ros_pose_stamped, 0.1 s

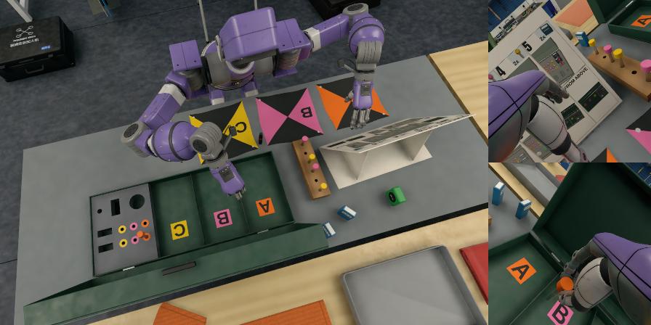R 561 -134 192, 0 0 -100, 95 30 0, 13, tips 15 30 124, 24 61 126, 6 57 124, -10 43 56. L 380 359 152, 0 0 -100, -98 17 0, 96, tips 15 12 123, 21 -106 124, 4 -106 125, -13 -107 122. Base. Camera 815 -153 1022, -37 8 -93, 26 97 -2
right_pose: {position: {x: 0.5614, y: -0.1344, z: 0.1922}, orientation: {x: -0.591, y: -0.807, z: 0.000, w: 0.000}}
right_gripper: {position: 0.0132}
right_thumb: {thumb_x: 0.0148, thumb_y: 0.0304, thumb_z: 0.1240}
right_index: {index_x: 0.0238, index_y: 0.0607, index_z: 0.1257}
right_middle: {middle_x: 0.0059, middle_y: 0.0566, middle_z: 0.1243}
right_ring: {ring_x: -0.0099, ring_y: 0.0434, ring_z: 0.0556}
left_pose: {position: {x: 0.3797, y: 0.3593, z: 0.1517}, orientation: {x: 0.643, y: -0.766, z: 0.002, w: 0.001}}
left_gripper: {position: 0.0960}
left_thumb: {thumb_x: 0.0151, thumb_y: 0.0120, thumb_z: 0.1231}
left_index: {index_x: 0.0211, index_y: -0.1057, index_z: 0.1242}
left_middle: {middle_x: 0.0040, middle_y: -0.1062, middle_z: 0.1253}
left_ring: {ring_x: -0.0125, ring_y: -0.1069, ring_z: 0.1215}
base: {forward: 0.0000, left: 0.0000, turn_left: 0.000}

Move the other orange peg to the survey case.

right_pose: {position: {x: 0.5580, y: -0.1866, z: 0.1937}, orientation: {x: -0.647, y: -0.762, z: 0.000, w: 0.000}}
right_gripper: {position: 0.0000}
right_thumb: {thumb_x: 0.0168, thumb_y: 0.0393, thumb_z: 0.1218}
right_index: {index_x: 0.0221, index_y: 0.0517, index_z: 0.1227}
right_middle: {middle_x: 0.0059, middle_y: 0.0548, middle_z: 0.1235}
right_ring: {ring_x: -0.0099, ring_y: 0.0435, ring_z: 0.0556}
left_pose: {position: {x: 0.3799, y: 0.3594, z: 0.1516}, orientation: {x: 0.643, y: -0.766, z: 0.002, w: 0.000}}
base: {forward: -0.0002, left: 0.0001, turn_left: 0.000}
